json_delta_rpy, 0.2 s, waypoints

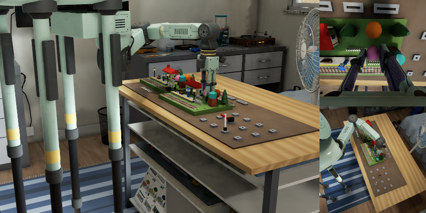R 573 -176 78, 0 0 -100, -29 -96 0, 31. Base. Camera -673 -1133 478, 68 67 -29, 70 -71 0

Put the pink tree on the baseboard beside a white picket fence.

{"arm": {"position": {"x": 0.0, "y": 0.0, "z": -6.0}, "grip": 0.19}, "base": {"forward": 0.0, "left": 0.2, "turn_left": 0.0}}
